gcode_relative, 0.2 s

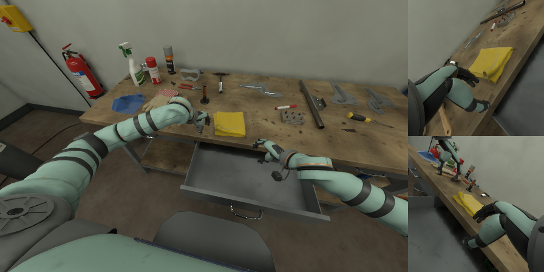R 421 -129 231, 18 33 -93, 89 35 30, 46, tips 12 10 105, 18 69 106, 3 69 105. L 508 108 241, 2 -13 -99, -95 32 -6, 46, tips 13 -10 104, 18 -69 105, 3 -69 105. Base. Head 12 48. Camera 95 16 703, 61 14 -78, 21 -98 -1

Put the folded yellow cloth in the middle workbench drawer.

T1 G91 G1 X38.2 Y13.8 Z-0.6 A-1.0 B2.6 C-0.6 S46.6
T2 G91 G1 X15.8 Y-15.1 Z-3.2 A-2.1 B-0.1 C3.7 S46.2
